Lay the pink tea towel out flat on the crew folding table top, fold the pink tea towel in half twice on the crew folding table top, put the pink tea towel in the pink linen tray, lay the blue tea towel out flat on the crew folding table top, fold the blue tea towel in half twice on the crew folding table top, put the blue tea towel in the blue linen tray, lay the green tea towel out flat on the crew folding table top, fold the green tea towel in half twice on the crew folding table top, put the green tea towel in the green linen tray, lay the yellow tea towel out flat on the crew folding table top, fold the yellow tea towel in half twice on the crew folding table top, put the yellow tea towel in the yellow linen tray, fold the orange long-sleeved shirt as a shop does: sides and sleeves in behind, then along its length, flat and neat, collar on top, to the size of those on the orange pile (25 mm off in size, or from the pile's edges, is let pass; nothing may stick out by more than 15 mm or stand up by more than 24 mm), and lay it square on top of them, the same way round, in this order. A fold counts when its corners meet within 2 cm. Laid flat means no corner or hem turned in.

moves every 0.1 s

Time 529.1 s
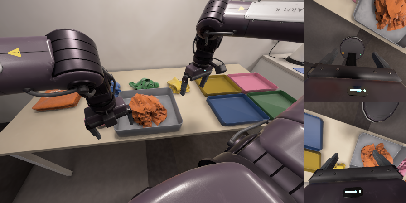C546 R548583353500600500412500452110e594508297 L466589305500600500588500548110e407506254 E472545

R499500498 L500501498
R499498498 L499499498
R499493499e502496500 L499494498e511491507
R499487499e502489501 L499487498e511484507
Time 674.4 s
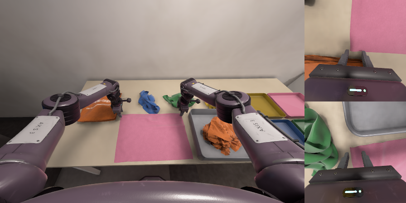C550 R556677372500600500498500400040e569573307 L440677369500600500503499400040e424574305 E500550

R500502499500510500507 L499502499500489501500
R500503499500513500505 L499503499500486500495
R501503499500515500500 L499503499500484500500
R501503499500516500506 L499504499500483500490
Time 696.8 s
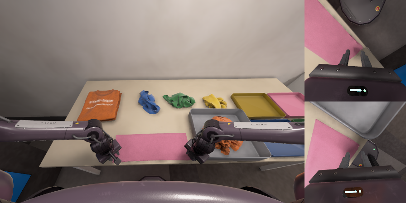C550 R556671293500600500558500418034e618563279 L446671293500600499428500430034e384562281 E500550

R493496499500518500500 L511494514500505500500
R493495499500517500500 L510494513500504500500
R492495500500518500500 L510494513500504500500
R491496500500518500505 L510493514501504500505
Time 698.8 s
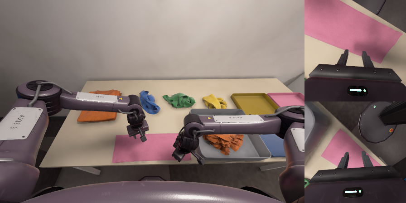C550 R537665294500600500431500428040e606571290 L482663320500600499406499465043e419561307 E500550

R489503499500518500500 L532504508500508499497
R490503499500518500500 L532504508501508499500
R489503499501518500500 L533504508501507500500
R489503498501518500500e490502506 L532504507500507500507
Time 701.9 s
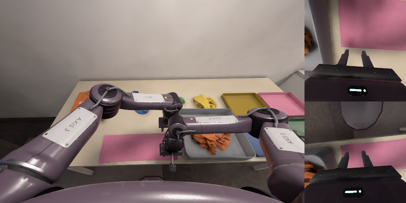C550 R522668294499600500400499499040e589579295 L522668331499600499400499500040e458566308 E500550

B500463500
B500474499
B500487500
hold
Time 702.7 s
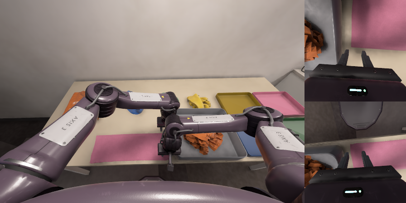C550 R520668294500600500400500499040e587580297 L520668332500600499400500499040e455565309 E500550

hold
hold
hold
hold
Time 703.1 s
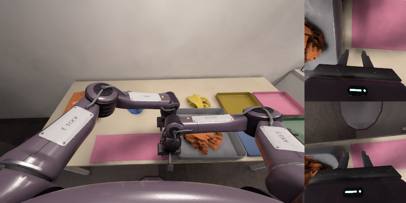C550 R519668294500600500400500499040e587580297 L519668332500600499400500499040e455565309 E500550

R499503499 L499502498
R500506499 L499505497
R500512499500499500500 L499512497
R499519499 L498518497
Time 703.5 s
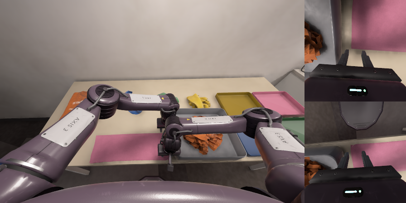C550 R520671294500600500400500498040e587581297 L519671332500600499400500499040e456567309 E500550

R499523500500499500500 L498521496
R499524501 L497522496
R499522500500499500500 L498521496
R499520500 L498519496
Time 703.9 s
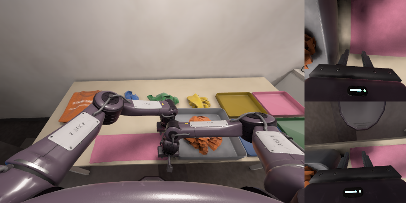C550 R520681295500600499400500497040e586585295 L519681330500600499400500500040e458572307 E500550

R499515500501499500500 L498515497
R500511499 L498511499501500500500
R500508499500500500500 L498508499
R500507499 L498506499
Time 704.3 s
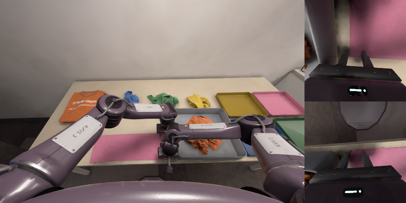C550 R520686295500600500400500496040e586587294 L519685330500600500400500499040e460575305 E500550

R498505499 L498504500
R499504499 L498503499
hold
L498503499
hold
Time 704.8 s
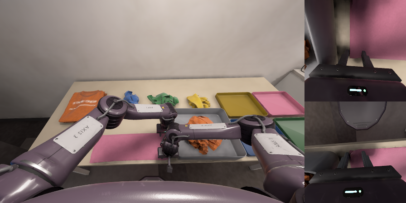C550 R520686295499600500400499496040e586587294 L519686331499600500400499500040e461576305 E500550

R499504499
hold
R499504499500500499495 L498503499500500499495
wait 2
L498503499500500499505
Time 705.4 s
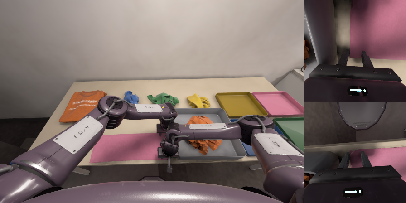C550 R520686295499600500400499496035e586587294 L519686331500600500400500500040e461576305 E500550

hold
hold
R500504499500500499495 L498503499501500499494
R499504499 L497503499
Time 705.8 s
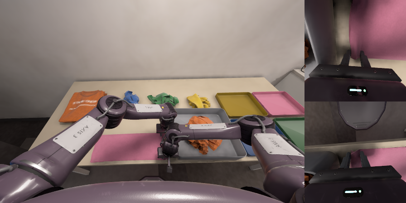C550 R520686295499600500400499496030e586587294 L519686331500600500400500499029e460576305 E500550

R499504499500500499495 L497503499500500499495
R498504499 L496503499
R498504499500500498494 L496503499500500500495
R497504499e503496501 L495503499
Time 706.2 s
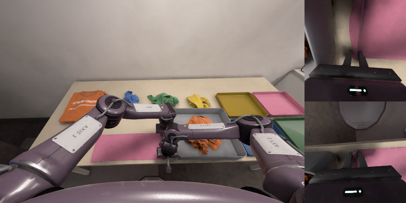C550 R519686295499600500400499496019e585588294 L518686331500600500400500500019e459576306 E500550

R498504499500500499496 L496503499500500499495
R497504499 L495503499
R497504499499500499495 L496503499500500500495
R497504499 L495503499
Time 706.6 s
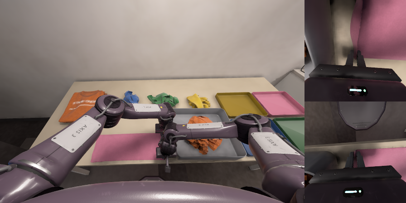C550 R518686295500600500400500496010e584587295 L517686331500600500400500500010e459576306 E500550

R498504499500500499497 L495503499500500499497
R497504499 L494503499
R497505499 L494503499
R496505499 L494503499
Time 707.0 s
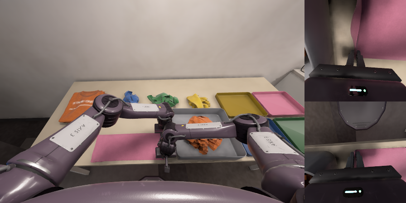C550 R517686295500600500400500496007e582588296 L516686331501600500400501500007e457576306 E500550

R496505499
R496505499 L494503499
R496505498 L494503499
hold
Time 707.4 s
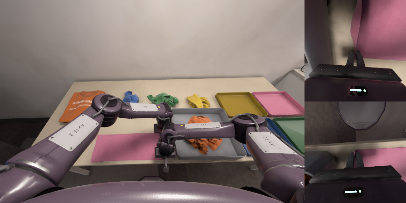C550 R516686295500600500400500496007e581588296 L515686331501600500400501500007e456575307 E500550

L496503499
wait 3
R497502498500501500500 L496501499
R497499499 L495497499
R496492499501500500500 L494490499499500500500
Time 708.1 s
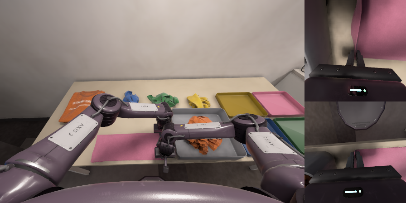C550 R516685295500600500400500497007e581588296 L515685331501600500400501500007e455575307 E500550

R494483500502500500500 L493483499498499500500
R492477500503500500500 L492478499498498500500
R491474502503500500500 L491475500497498500500
R491472504503498500500e504484507 L487472502497496500500
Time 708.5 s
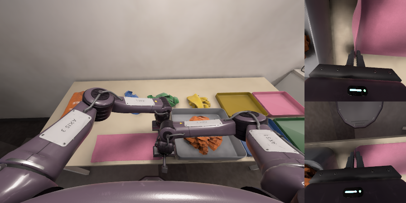C550 R513676295499600504400500497007e581586297 L512676331501600496400501497007e450570309 E500550

R491470506503495500500e504481509 L483469504497494500500
R490468508503492500500e502473512 L480467505497492500500
R489467509502491500500e500463515 L478466506497491500500
R489466510502491500500e499456515 L477466506497491499500e486478503
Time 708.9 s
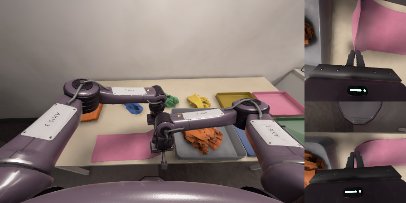C550 R510663298498600508401499488007e577574304 L505663333501600493401500488007e439562311 E500550

R489465510503490500500e500454513 L477466507497490499500e488472503
R489464510503490500500e501452509 L477465508497490499500e490467502
R490464510502490500500e502451505 L477465508498490500500e491468501
R491465512503489500500e506454501 L478466507498489500500e490474499
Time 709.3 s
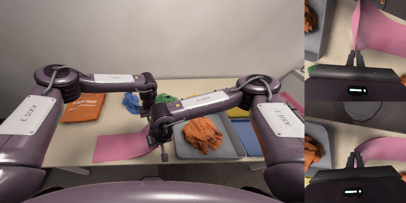C550 R506648303497599512404500474007e572554310 L496647337504599489404501473007e429549311 E500550

R493467515503488500500e510458497 L480467507499488499500e490477496
R495468519504486500500e514460493 L483467509500487498500e490475496
R497469521505484500500e519468490 L484468509501485498500e489480495
R498468524505484500500 L485467510502484497500e488481494
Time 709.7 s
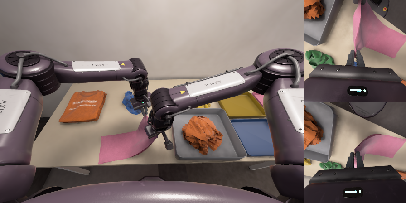C550 R504633311494598516411502455006e573538309 L488632341508599490411503455007e420539308 E500550

R499468525505484499500 L484469509502484497500e490478492
R499468525505484499500 L483468510503484498500e491478492
R498469523505484499500 L483468510503484498500e491484493
R498468523506484499500 L484467511503484497500e493484493
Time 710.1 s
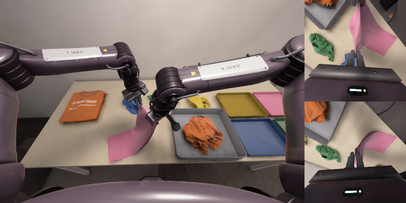C550 R504618322490597521425506435006e578529305 L482618346513599497425508435007e410531303 E500550

R499468523506484499500 L484469511502484497500e497480492
R500468523505484500500 L485469512502484497500e499481492
R500469524505484499500 L487468512503484497500
R499469524506485498500 L489469511504485497500e500486494
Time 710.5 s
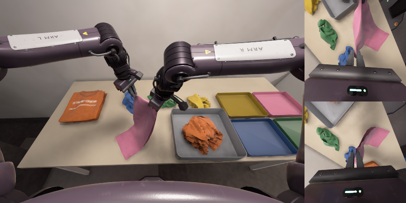C550 R504604332484595526443513419006e583522301 L476603351518598504443514419007e405524298 E500550

R499469525506487498500 L491471511505487497500e503480493
R499470525506488497500 L493472511505488497500e505482494
R500471525506488496500 L495471511505488497500e505487496
R500472524506489496500 L496472511506488497500
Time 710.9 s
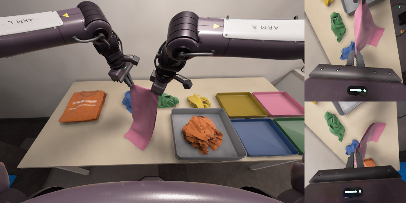C550 R504590344482594531461522410006e582517298 L473590357520597515461522410007e402518293 E500550

R500472524506489496500 L496472511506489496500
R500472524506489496500 L496473510506489496500
R499472524506489497500 L496472510506489496500
R499472523507489497500 L496473510506489497500
